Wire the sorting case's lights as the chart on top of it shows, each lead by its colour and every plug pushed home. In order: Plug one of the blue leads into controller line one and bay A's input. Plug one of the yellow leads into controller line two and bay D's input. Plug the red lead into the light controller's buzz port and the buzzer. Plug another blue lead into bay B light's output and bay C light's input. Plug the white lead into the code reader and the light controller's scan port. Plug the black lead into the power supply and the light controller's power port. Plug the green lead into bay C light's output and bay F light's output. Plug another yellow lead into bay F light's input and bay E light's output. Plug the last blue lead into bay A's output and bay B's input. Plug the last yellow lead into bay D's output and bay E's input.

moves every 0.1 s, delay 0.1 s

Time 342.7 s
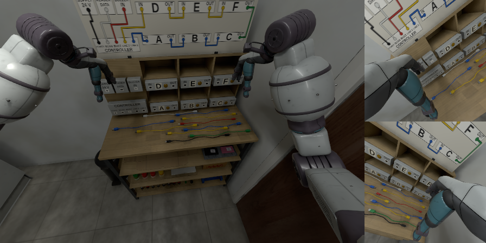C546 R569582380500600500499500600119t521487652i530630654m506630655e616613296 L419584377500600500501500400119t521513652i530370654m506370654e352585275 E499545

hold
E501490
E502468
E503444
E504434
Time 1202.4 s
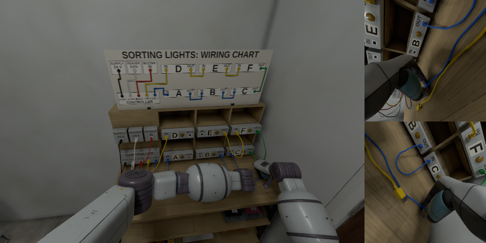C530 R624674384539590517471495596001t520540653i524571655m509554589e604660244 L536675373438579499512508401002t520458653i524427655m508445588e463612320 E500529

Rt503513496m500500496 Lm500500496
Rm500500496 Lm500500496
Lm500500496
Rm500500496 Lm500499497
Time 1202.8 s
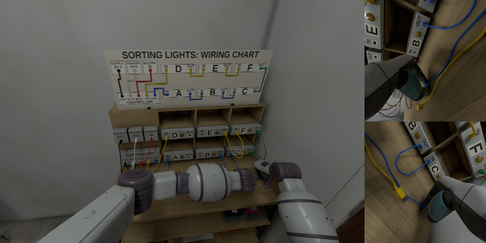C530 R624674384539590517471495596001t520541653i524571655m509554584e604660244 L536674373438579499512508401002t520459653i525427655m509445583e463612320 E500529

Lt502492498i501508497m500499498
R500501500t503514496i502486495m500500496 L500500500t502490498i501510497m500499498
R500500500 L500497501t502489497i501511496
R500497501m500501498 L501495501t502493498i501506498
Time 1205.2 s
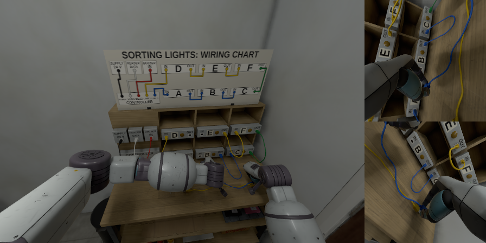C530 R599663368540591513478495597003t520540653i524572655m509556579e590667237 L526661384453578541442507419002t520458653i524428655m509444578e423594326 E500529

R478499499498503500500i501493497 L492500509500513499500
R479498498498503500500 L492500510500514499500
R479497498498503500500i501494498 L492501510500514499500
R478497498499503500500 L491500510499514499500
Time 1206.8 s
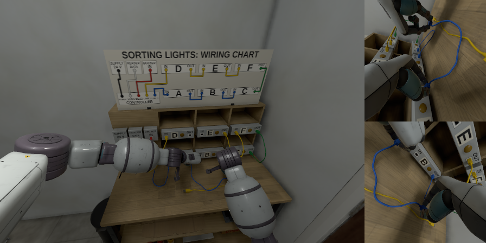C530 R567661375538591487508511599003t520540653i524572655m509556579e579661265 L517664404494578562402507481002t520458653i524428655m509444578e400574324 E500529

R486498518496509501500i501494498e496486531 L498501506499504499500t503493498i501507498
R487498518496509501500t502508498i501492498 L499500505500502500500t503494499i501505499
R488499518496508501500t502506499i501494498 L500501502500501500500t502494499m500500501
R491500519496508500500 Li501506498
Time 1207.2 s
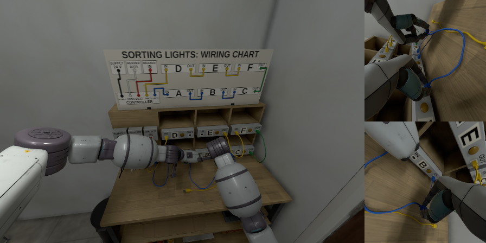C530 R561660381535591475521518596003t520540653i524572655m509556579e574655277 L516665407498579562401508487003t521459653i524427655m509444578e401571324 E500529

R494500520496507500500
R496500520497506500500t502509498i501493498
R497500520498505501500t502508498
R498501518498505501500t502509498i501492498
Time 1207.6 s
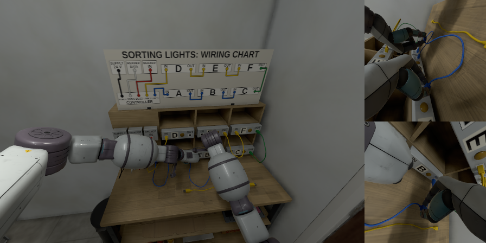C530 R559660389531589467530524592003t520540653i524572655m509556579e568649286 L516665407498579562401508487003t521459653i524427655m509444579e401571324 E500529

R498501516498504500500t502510497i501490497
R498500515499503500500t502512497i502489496
R498499514499503500500t502510498i502490497
R499500512499503500500t502506498i501494498
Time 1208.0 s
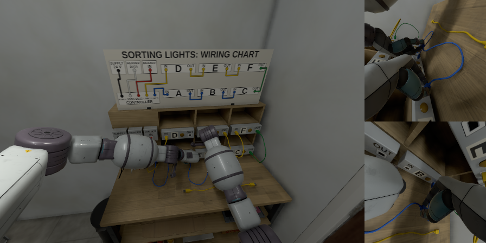C530 R558660396529588462535527590003t520540653i525571655m509556579e565645293 L516665407498579562401508487003t521459653i524427655m509444579e401571324 E500529

R499500509499502500500
R499501507500502500500m500500501
R499500505
R499499504
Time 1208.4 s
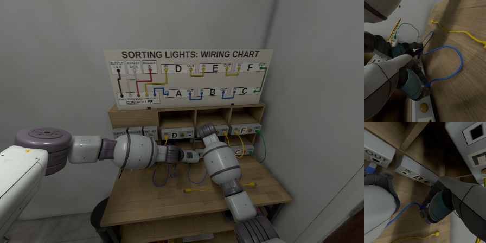C530 R558660399527587460538528588003t521540653i524571655m509556579e563642296 L516665407498579562401508487003t521459653i524427655m509444579e401571324 E500529

R500500502500500500500
hold
hold
hold
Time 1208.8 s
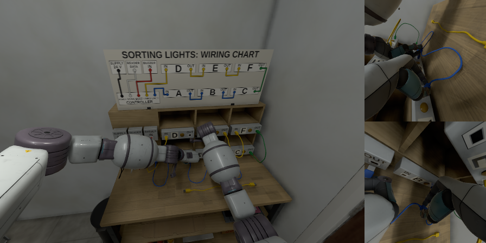C530 R558660401527587460539528588003t521540653i524571655m509556579e563642296 L516665407498579562401508487003t521459653i524427655m509444579e401571324 E500529

hold
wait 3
Lt500493498
hold
hold
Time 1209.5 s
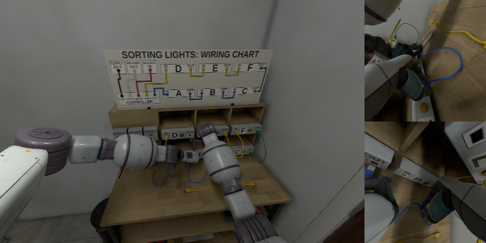C530 R558660401527587460539528588003t521540653i524571655m509556579e563642296 L516665407498579562401508487003t520459653i524427655m509444579e401571324 E500529

hold
hold
hold
hold
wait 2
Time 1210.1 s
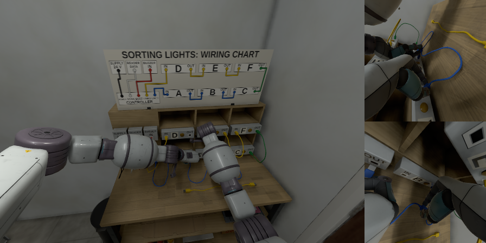C530 R558660401527587460539528588003t521540653i524571655m509556579e563642296 L516665407498579562401508487003t520459653i524427655m509444579e401571324 E500529

hold
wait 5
L500500501
L500500502499498499500
L500499503499497498500
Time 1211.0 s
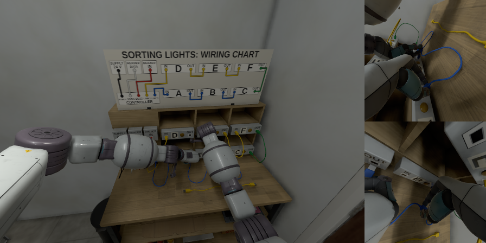C530 R558660401527587460539528588003t521540653i524571655m509556579e563642296 L516665407498579561401508486003t520459653i524427655m509444579e401572324 E500529

L500499502499497498500
L500499502499497499500
L500499503499497499500
L501500503499498499500
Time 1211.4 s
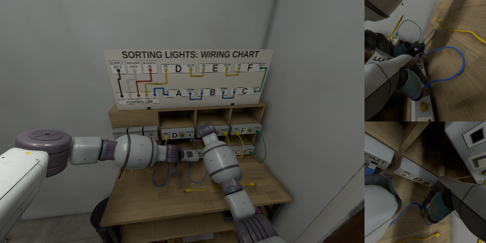C530 R558660401527587460539528588003t521540653i524571655m509556579e563642296 L516664408497580560402510481003t520459653i524427655m509444579e401573324 E500529

L500500502499498499500t502494498
hold
L500500500500499499500
L500500500
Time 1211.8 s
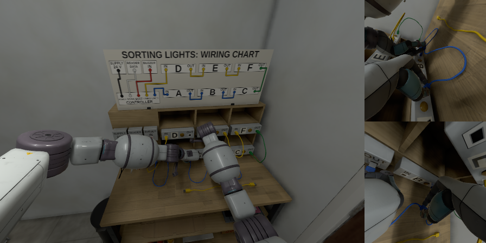C530 R558660401527587460539528588003t521540653i524571655m509556579e563642296 L516664409496581559403511479003t520459653i524427655m509444579e402574324 E500529

hold
hold
hold
hold
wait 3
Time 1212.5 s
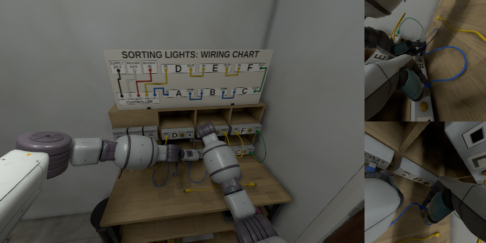C530 R558660401527587460539528588003t521540653i524571655m509556579e563642296 L516664409497581559403511479003t520459653i524427655m509444579e401574324 E500529

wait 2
L500501501499500500500
L500501501499501499500
L500500502499501499500
L500501501499501499500
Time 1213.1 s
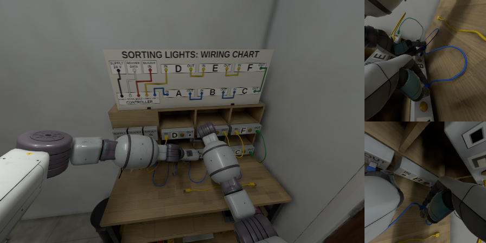C530 R558660401527587460539528588003t521540653i524571655m509556579e563642296 L516665409498581558403512480003t520459653i524427655m509444579e402574324 E500529

hold
hold
hold
hold
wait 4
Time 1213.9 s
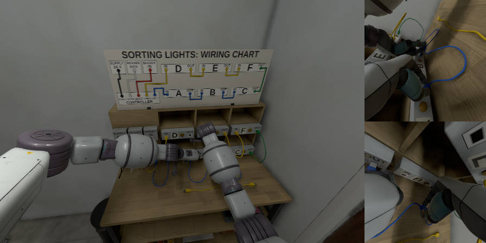C530 R558660401527587460539528588003t521540653i524571655m509556579e563642296 L516665409499582558403512480003t520459653i524427655m509444579e402573324 E500529

hold
hold
hold
hold
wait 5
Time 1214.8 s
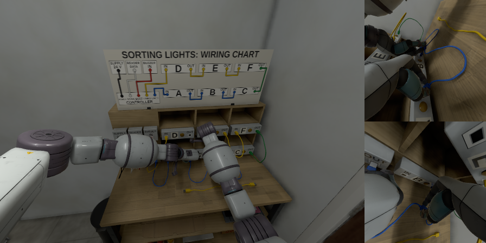C530 R558660401527587460539528588003t521540653i524571655m509556579e563642296 L516665409499582558403512480003t520459653i524427655m509444579e402573324 E500529

hold
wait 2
L500500501
hold
L500499501
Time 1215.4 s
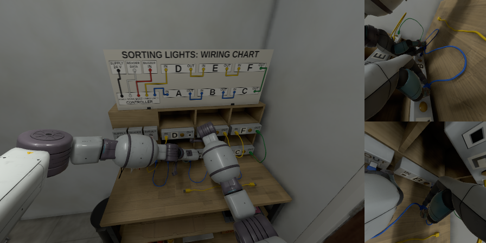C530 R558660401527587460539528588003t521540653i524571655m509556579e563642296 L516665409499582558403512480003t520459653i524427655m509444579e402573324 E500529

L500499502
hold
L500500502
L500501503
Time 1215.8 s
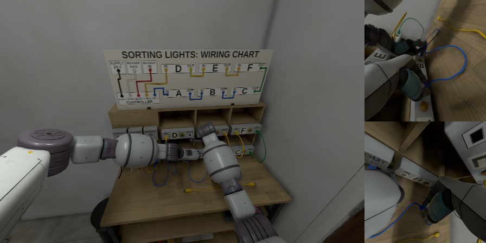C530 R558660401527587460539528588003t521540653i524571655m509556579e563642296 L516665410499582558403512480003t521459653i524428655m509444579e402573324 E500529

hold
L499500502
L499500502
Lt501494499
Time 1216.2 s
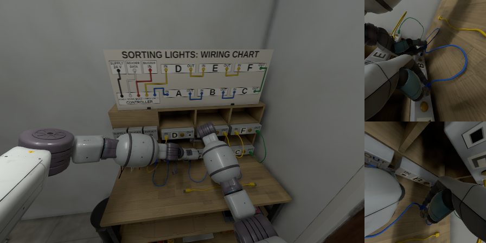C530 R558660401527587460539528588003t521540653i524572655m509556579e563642296 L516665411499582558403513480001t521458652i525429654m509444579e403572325 E500529

Lt501493498i500506498
Lt501491498i501507498
Lt501490497i501509497
Lt501489497i501510497m500500499
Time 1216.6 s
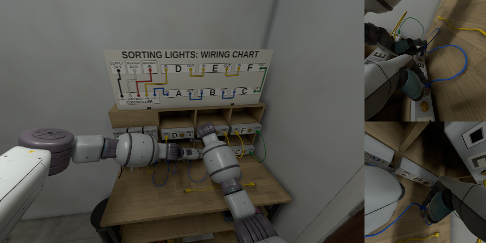C530 R558660401527587460539528588003t521540653i524572655m509556579e563642297 L516665411499582558403513480000t522457652i524429654m509444579e403572325 E500529

Lt501488497i502512496
hold
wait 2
L499501502
hold
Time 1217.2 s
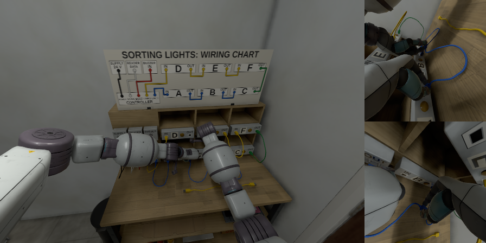C530 R558660401527587460539528588003t521540653i524572655m509556579e563642297 L516665411499582558403513480000t522457653i525429654m509444578e403572325 E500529

L499501503
hold
Rt501506499i501493498 L499502503
L499502503
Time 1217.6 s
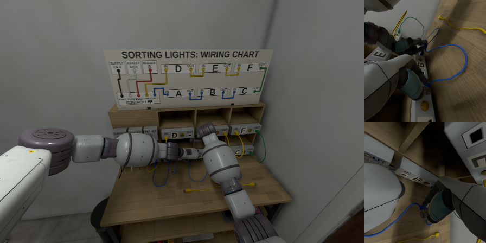C530 R558660401527587460539528588003t521540653i524571655m509556579e563642297 L516665411499582558403513480000t522457653i525429654m509444578e403572325 E500529

hold
L499501503
hold
hold
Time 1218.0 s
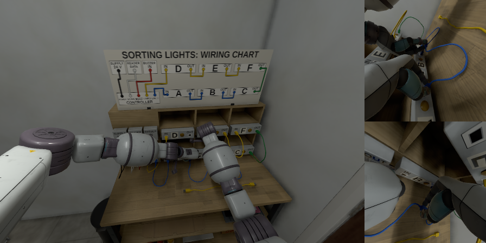C530 R558660401527587460539528588004t520539653i525571655m509556579e563642297 L516665412499582558403513480000t522457653i525429654m509444578e403572325 E500529

hold
hold
L499502503
L498502504
L498503504
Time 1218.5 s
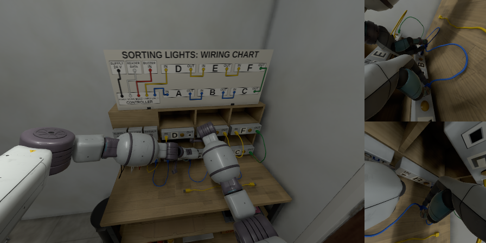C530 R558660401527587460539528588004t520539653i525571655m509556579e563642297 L516665412499582558403513480000t522457653i525429654m509444578e403572325 E500529

hold
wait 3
Lt499489497i501510497
Lt500495499i501505499
Lt500501500i501500500
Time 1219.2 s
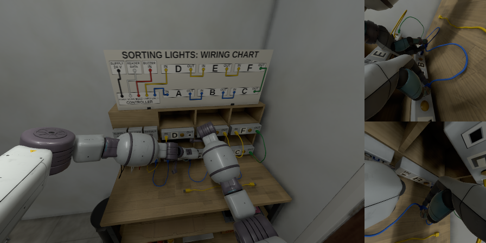C530 R558660401527587460539528588004t520539653i525571655m509556579e563642297 L516665412499582558403513480000t522457653i525429654m509444578e403572325 E500529

Li500499500
Lt500501500
Li499500500
Lt500502500i499499500
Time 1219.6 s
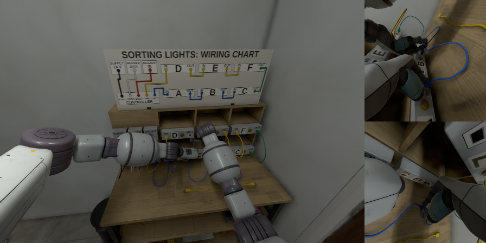C530 R558660401527587460539528588004t520539653i525571655m509556579e563642296 L516665413499582558403512480003t522459653i524427655m509444578e404572325 E500529

Lt500505499i499495499m500500502
Lt500505500i499494499
Lt500503500i499494500m500501508
Li500497501m500504508
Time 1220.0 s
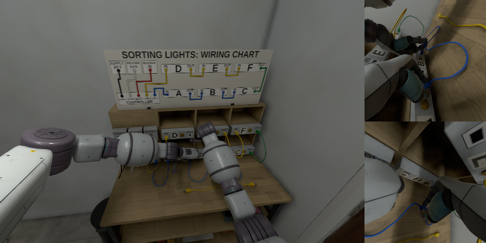C530 R558660401527587460539528588004t520539653i525571655m509556579e563642296 L516665413499582558403512480011t521464653i523421654m509445582e404572325 E500529

Lm500501508
L500500500i500501500m500499505
Lm500498505
Lm500500503
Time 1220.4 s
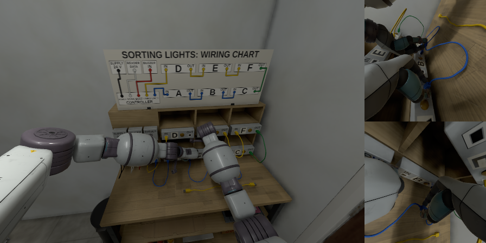C530 R558660401527587460539528588004t520539653i525571655m509556579e563642296 L516665413499582558403512480011t521464653i523420655m509445591e404572325 E500529

Lm500500502
hold
L500500499
L501500498
L500501497
L500501497
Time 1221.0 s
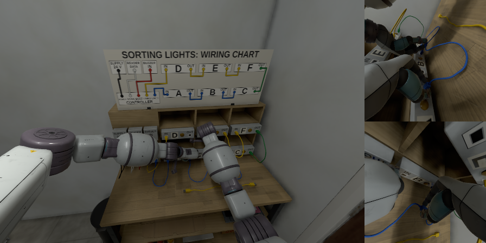C530 R558660401527587460539528588004t520539653i525571655m509556579e563642296 L516665412499582558403512480011t521464653i523420655m509446592e403572325 E500529

hold
L501500499
hold
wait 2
Lt500499500i500502500
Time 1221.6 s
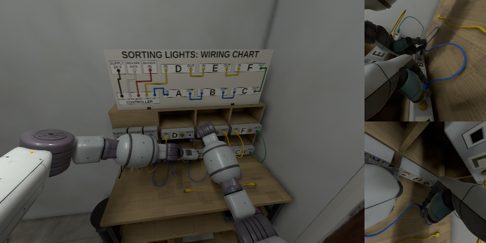C530 R558660401527587460539528588004t520539653i525571655m509556579e563642296 L516666412499582558403512480011t521464653i523420655m509446592e403573325 E500529

Lt500496500i500504500
Li500504500
Lt500497500i501505500
Lt500497500i501505500
Lt500502500i501505500
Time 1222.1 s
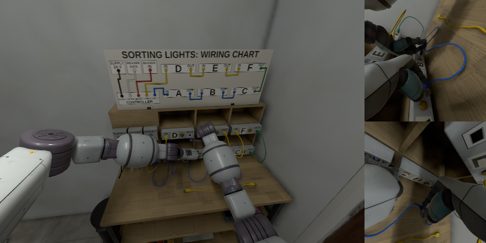C530 R558660401527587460539528588004t520539653i525571655m509556579e563642296 L516666412499582558403512480005t522461653i524425655m509446592e403573325 E500529

Lt500499500i500502500
Lt501487496i502512495m500500498
Lt503475492i504523490m500501496
Lt503470489i505529487
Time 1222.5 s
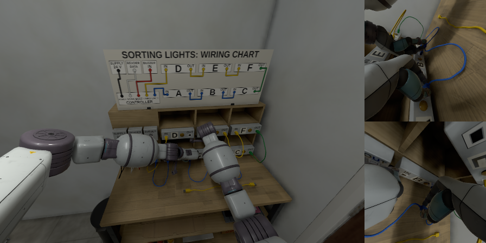C530 R558660401527587460539528588004t520539653i525571655m509556579e563642296 L516666412499582558403512480002t521459653i524428654m509445591e403573325 E500529

Lm500500496
Lm500500496
Lm500500496
Lm500500496
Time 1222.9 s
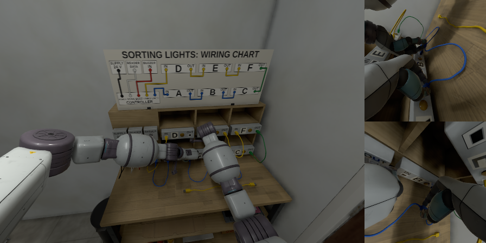C530 R558660401527587460539528588004t520539653i525571655m509556579e563642296 L516666412499582558403513480000t521458653i526429654m509446586e403573325 E500529

hold
Lt504471489m500500496
L500500500
L500500501
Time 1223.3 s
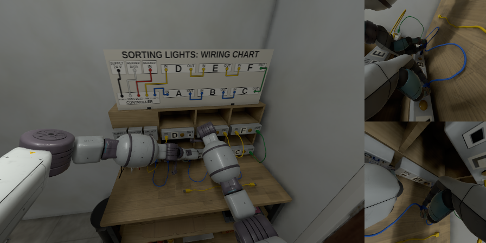C530 R558660401527587460539528588004t520539653i525571655m509556579e563642296 L516666412499582558403513480000t521458653i526429654m509446581e403573325 E500529

L501501502m500499498
L501501503
L500502503
L499502504
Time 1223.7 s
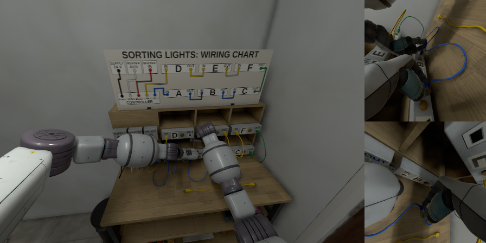C530 R558660401527587460539528588004t520539653i525571655m509556579e563642297 L516666412499582558403513480001t522458653i526429654m509445579e403573325 E500529

L499502506
L499503506
L499503507
hold
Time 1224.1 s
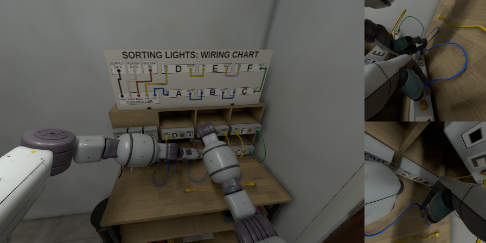C530 R558660401527588460539528588004t520539653i525571655m509556579e563642297 L516666413499582558403513480001t523459653i526429654m509445579e404573326 E500529

L498503507
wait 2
L498503508
hold
L498502509
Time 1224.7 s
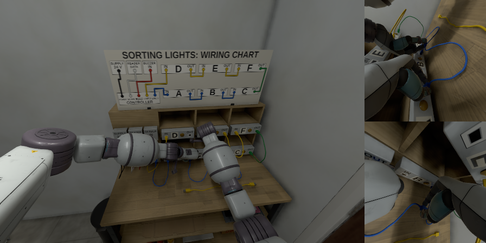C530 R558660401527588460539528588004t520539653i525571655m509556579e563642297 L516666413499582557403513480001t523459653i527429654m509445579e404573326 E500529

L498503510
L498503511
L497503511
L497504512
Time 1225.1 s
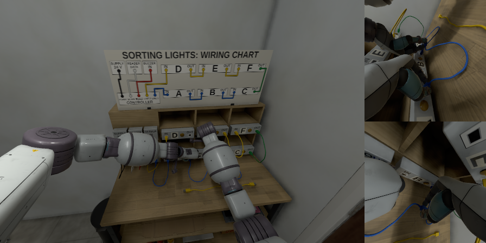C530 R558660401527588460539528588004t520539653i525571655m509556579e563642297 L516666414499582557403512480001t524458653i527429654m509445579e405572327 E500529

L497505511
L497504509
L497505510
hold
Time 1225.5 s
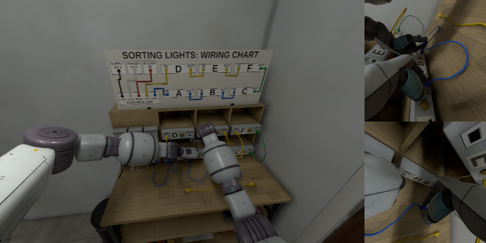C530 R558660401527588460539528588004t520539653i525571655m509556579e563642297 L516666415499582557403513480001t524459653i527429654m509445579e405572327 E500529

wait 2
L497505511
hold
L497505512
hold
L496505513
hold
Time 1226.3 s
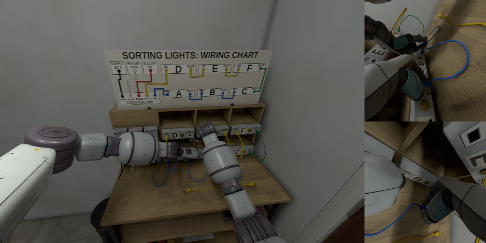C530 R558660401527588460539528588004t520539653i525571655m509556579e563642298 L516666415499582557403513480001t524459653i527429654m509445579e406572327 E500529

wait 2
L497505512
L497505511
L497504509
L497504508
L498504507
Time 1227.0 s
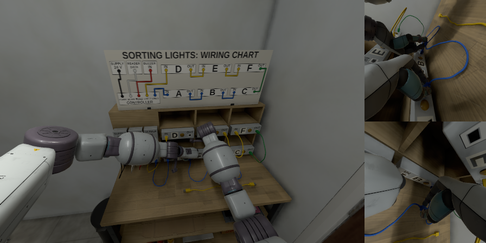C530 R558660401527588460539528588004t520539653i525571655m509556579e563642297 L516666414499582557403512480001t524459653i527429654m509445579e405572327 E500529

L498503505
L498502504e501498500
L499502503
L499501502
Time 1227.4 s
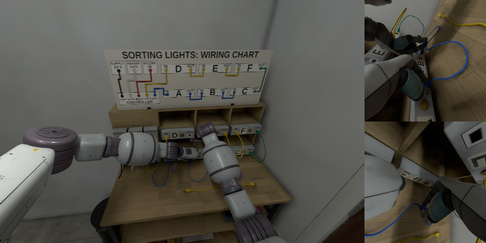C530 R558660401527587460539528588004t520539653i525571655m509556580e563642297 L516666414499582558403513480001t523459653i527429654m509445579e405572326 E500529

L499501502
L499501502
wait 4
L499501501
L500501500
L500501499
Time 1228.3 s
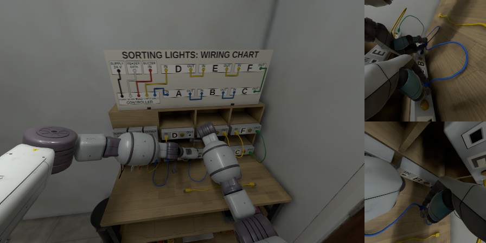C530 R558660401527587460539528588004t520539653i525571655m509556579e563642297 L516666414499582558403513480001t523458653i526429654m509445579e405572326 E500529

hold
hold
Rt502508498i501495498 Lt502485495i501515494
Lt501500500i500501500
Lt500501500i500499500
